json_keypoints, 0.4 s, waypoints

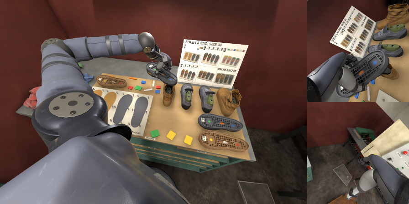R 422 -420 364, 0 0 -100, 91 -42 0, 96, tips 15 -12 123, 21 106 124, 4 106 125, -13 107 122, -28 104 102. L 512 383 223, 1 5 -100, -99 11 0, 72, tips 15 -4 125, 21 -90 126, 4 -92 126, -12 -93 121, -27 -84 111. Base. Head 45 53. Camera 102 53 642, 42 42 -80, 70 -71 0
{"right": {"points": [421.9, -420.2, 484.4, 369.6, -395.8, 364.3, 474.6, -445.0, 364.5], "thumb": [15.0, -12.0, 123.1], "index": [21.1, 105.7, 124.2], "middle": [4.0, 106.2, 125.3], "ring": [-12.5, 106.7, 121.6], "little": [-28.1, 104.4, 102.2]}, "left": {"points": [511.1, 376.6, 342.5, 466.2, 388.3, 222.6, 557.8, 377.8, 222.7], "thumb": [14.8, -4.0, 124.9], "index": [21.0, -90.1, 125.6], "middle": [4.1, -92.0, 125.6], "ring": [-12.0, -92.5, 121.3], "little": [-26.9, -84.3, 110.5]}, "base": [0.0, 0.0, 0.000], "head": [0.780, 0.932]}

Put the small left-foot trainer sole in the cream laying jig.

{"right": {"points": [422.7, -420.5, 483.9, 370.0, -396.7, 363.8, 475.2, -445.7, 364.1], "thumb": [14.9, -11.9, 123.1]}, "left": {"points": [431.8, 437.2, 341.2, 401.0, 461.9, 221.5, 470.3, 427.8, 221.6], "thumb": [15.3, -40.8, 119.9], "index": [20.7, -68.7, 124.4], "middle": [4.1, -80.3, 124.4], "ring": [-12.2, -85.4, 122.1], "little": [-27.7, -87.5, 109.4]}}
